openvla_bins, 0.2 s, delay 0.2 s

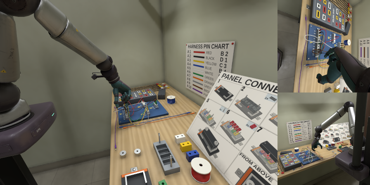R -87 69 684, 16 98 -12, 48 3 88, 44, tips 15 6 120, 15 87 121, 6 43 74, -10 40 66, -21 39 60. Base. Camera 405, -12 -93 -35

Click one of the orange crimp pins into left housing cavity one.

129 141 120 137 104 137 118 128 128 128 128 128 128 128 128 128 128 128 128 128 128 128 128 128 128
